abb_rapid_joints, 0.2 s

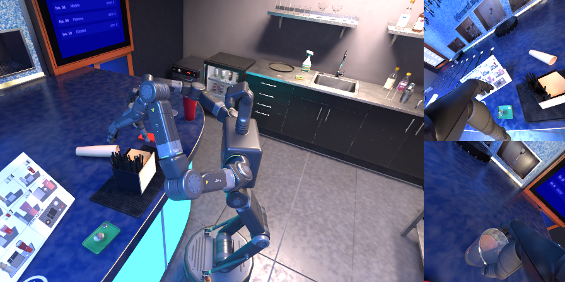R joints 104 48 -93 60 -107 71 -142, 636 -437 145, -1 1 -100, 91 -40 -1, 76, tips 15 5 125, 21 96 125, 4 95 125, -12 91 122, -27 92 108. L joints 124 44 -62 83 84 -115 37, 427 269 417, -1 0 -100, -100 0 1, 96, tips 15 12 123, 21 -106 124, 4 -106 125, -13 -107 122, -28 -104 102. Torso joints 396. Base. Camera 153 976 948, -2 -81 -59, -100 -3 7
T_ROB_R: MoveAbsJ [104.2,47.6,-93.4,59.6,-106.8,71.2,-142.4], vmax, fine, tool0;
T_ROB_R: g_MoveTo 75.9;
T_ROB_R: Set_thumb [14.8,4.9,124.5];
T_ROB_R: Set_index [21.1,96.5,125.3];
T_ROB_R: Set_middle [3.6,95.2,125.2];
T_ROB_R: Set_ring [-12.3,90.7,121.6];
T_ROB_R: Set_little [-27.3,92.0,107.8];
T_ROB_L: MoveAbsJ [123.7,43.5,-61.9,82.7,84.1,-115.3,37.4], vmax, fine, tool0;
T_ROB_L: g_MoveTo 96.0;
T_ROB_L: Set_thumb [15.0,12.0,123.1];
T_ROB_L: Set_index [21.1,-105.6,124.2];
T_ROB_L: Set_middle [4.0,-106.2,125.3];
T_ROB_L: Set_ring [-12.6,-106.9,121.5];
T_ROB_L: Set_little [-28.1,-104.4,102.2];
Set_torso [396.1];
Set_base [0.0,0.0,0.0];

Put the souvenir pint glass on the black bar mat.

T_ROB_R: MoveAbsJ [107.7,46.9,-93.0,59.9,-107.1,76.0,-139.9], vmax, fine, tool0;
T_ROB_R: g_MoveTo 61.0;
T_ROB_R: Set_thumb [17.8,48.6,115.7];
T_ROB_R: Set_index [20.2,73.7,126.6];
T_ROB_R: Set_middle [3.8,79.0,124.2];
T_ROB_R: Set_ring [-12.3,90.5,121.6];
T_ROB_R: Set_little [-27.2,92.9,108.2];
T_ROB_L: MoveAbsJ [123.8,43.7,-61.8,82.9,84.2,-115.4,37.5], vmax, fine, tool0;
Set_base [-0.1,-0.1,0.0];
